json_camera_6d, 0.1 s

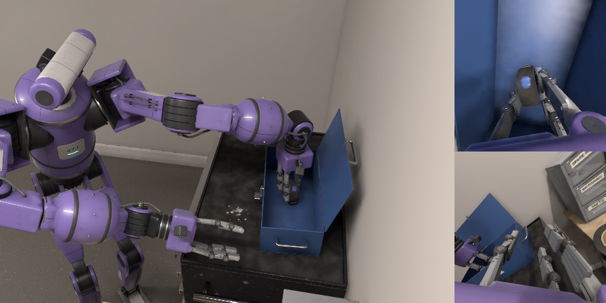R 14 228 1087, 97 23 13, -23 97 4, 50. L 202 117 1367, 0 77 64, -96 18 -21, 32. Camera 1955, 0 -78 -63
{"right": {"position": [0.014, 0.228, 1.087], "rotation": [0.116, 0.073, -0.991, -0.235, 0.971, 0.044], "gripper": 0.050}, "left": {"position": [0.202, 0.117, 1.367], "rotation": [0.277, 0.610, -0.742, -0.961, 0.177, -0.213], "gripper": 0.032}}

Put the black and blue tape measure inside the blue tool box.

{"right": {"position": [0.015, 0.228, 1.087], "rotation": [0.114, 0.073, -0.991, -0.234, 0.971, 0.045], "gripper": 0.050}, "left": {"position": [0.202, 0.118, 1.368], "rotation": [0.277, 0.609, -0.743, -0.961, 0.176, -0.214], "gripper": 0.050}}
